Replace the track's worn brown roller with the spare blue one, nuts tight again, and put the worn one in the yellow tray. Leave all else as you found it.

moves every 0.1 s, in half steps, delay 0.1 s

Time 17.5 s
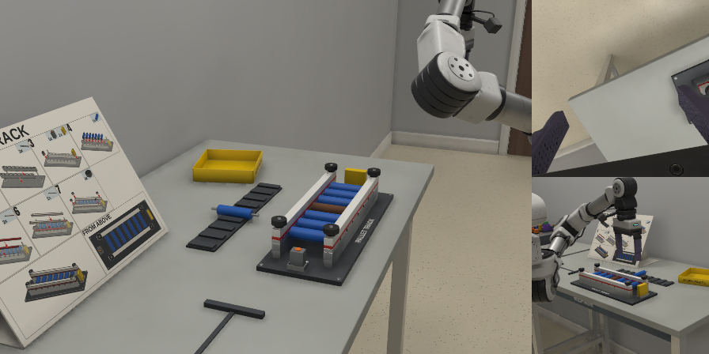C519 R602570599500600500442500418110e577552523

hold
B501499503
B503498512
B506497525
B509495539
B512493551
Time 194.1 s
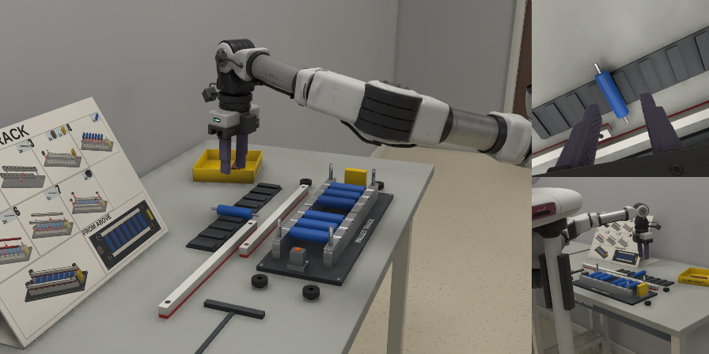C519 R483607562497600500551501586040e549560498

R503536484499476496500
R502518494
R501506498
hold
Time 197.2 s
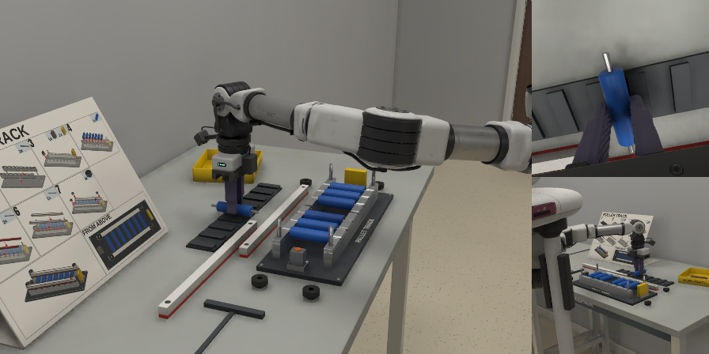C519 R484623559500600500538500592020e549566495

R502462501
R506454500
R514436496
R525420493
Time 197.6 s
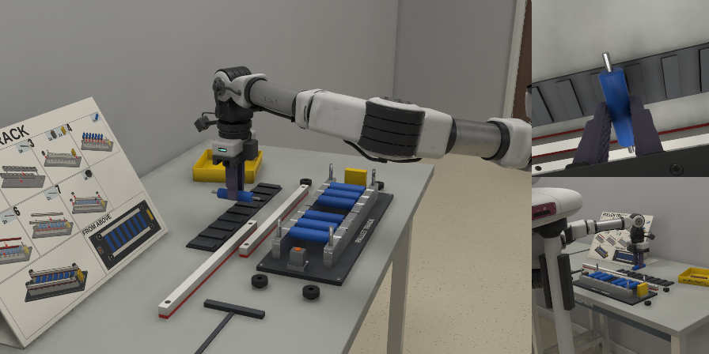C519 R485614559500600500538500592020e550561495

R553430484
R583454474
R606478464
R619492462
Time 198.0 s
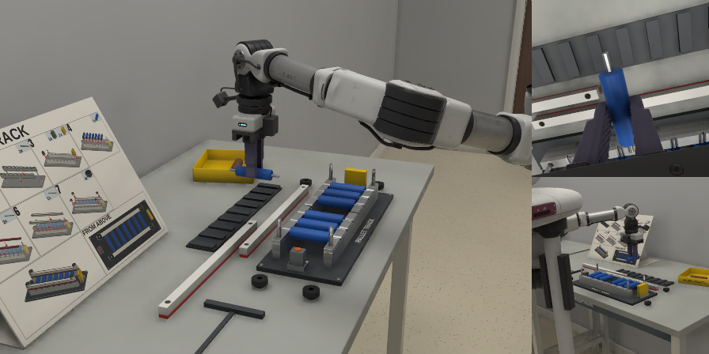C519 R500603554499600500538501592020e557554484

R626498462e559492417
R623502463e560498424
R607518469
R588536476
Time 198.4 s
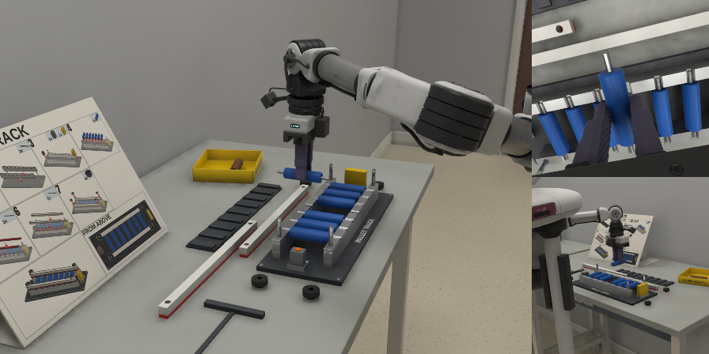C519 R524604547499600500538501592020e569553468

R558552486
R531556492
R513544498
R504528499
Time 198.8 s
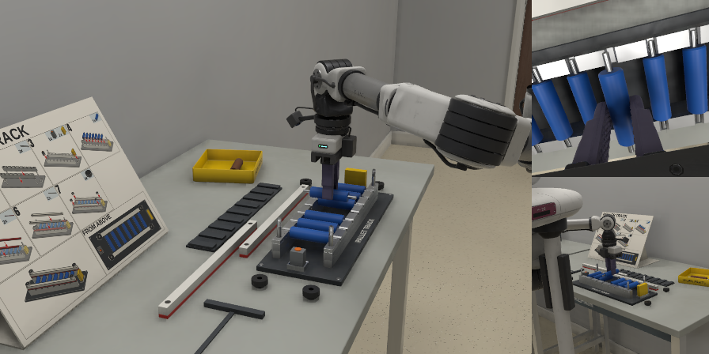C519 R532614545500600500538500592020e572557464

hold
hold
R500500500
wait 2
R500502500
R500504500
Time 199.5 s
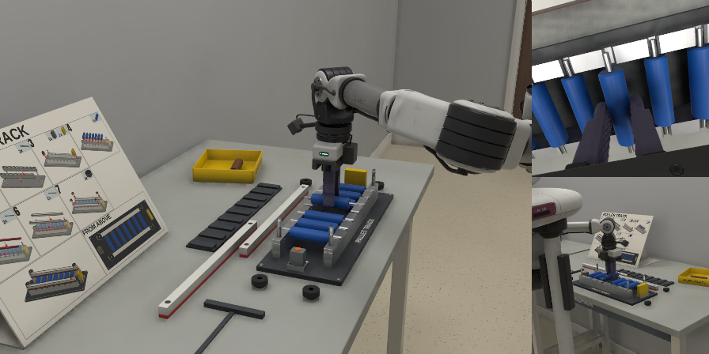C519 R532615545500600500538500592020e572558463

R502506501
R502508501
R502510501
R500512500
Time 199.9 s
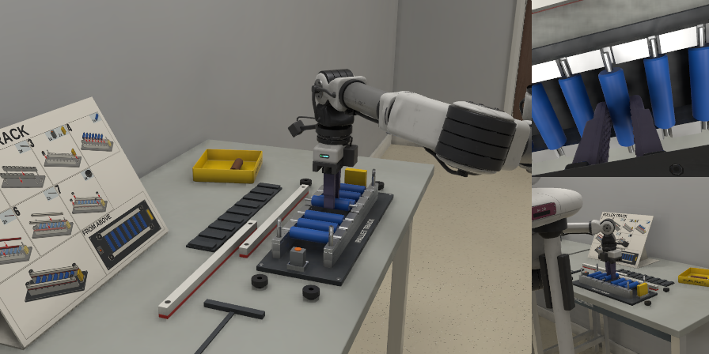C519 R532617545500600500538500592020e572558463

R500512500
R500512500
R500512500
R500512500
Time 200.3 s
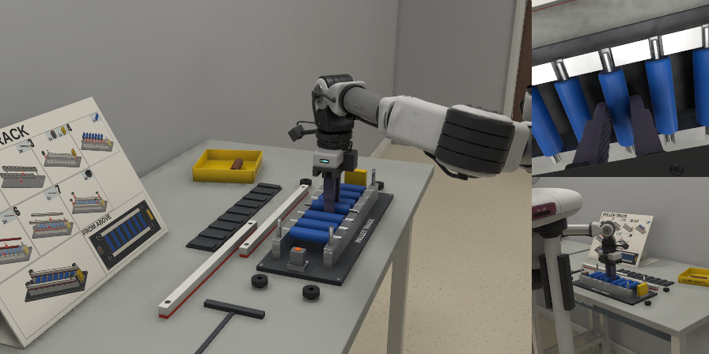C519 R532619545500600500538500592020e572559463

R500510500
hold
hold
R500500500
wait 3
R500500500500500500515
R500500500500500500509
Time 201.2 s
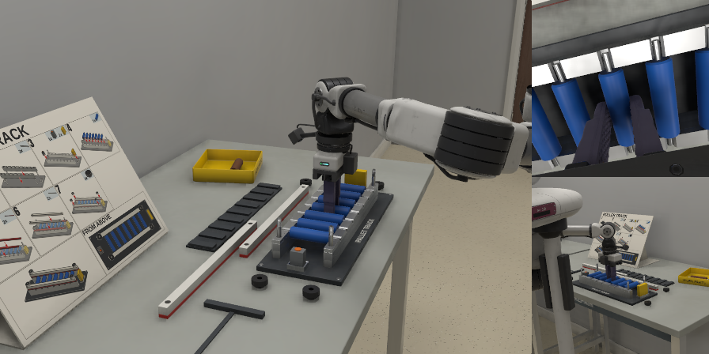C519 R532620545500600500538500592020e572560463

hold
hold
R500496500
R498488499
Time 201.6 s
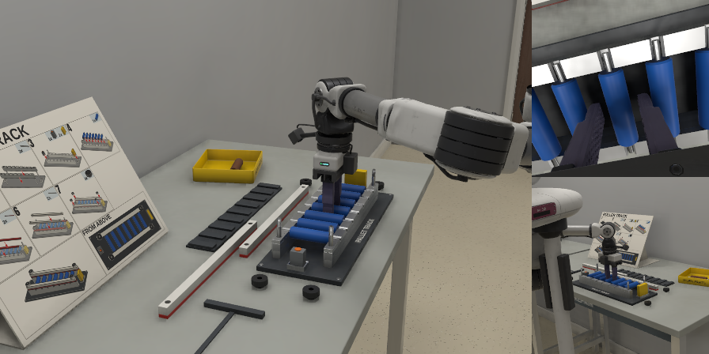C519 R532620545500600500538500592029e572560463

R498478499
R500472500
R502466501500496500500
R499462498500488500500
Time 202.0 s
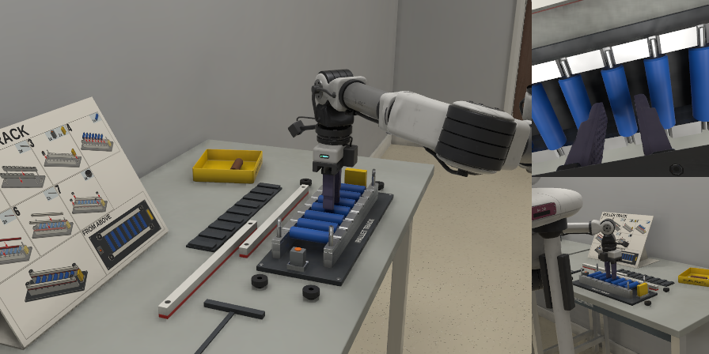C519 R532615545500600500538500593029e572557463

R490456491500474500500
R473448480500458500500
R453450468500444500500
R430468455500436500500
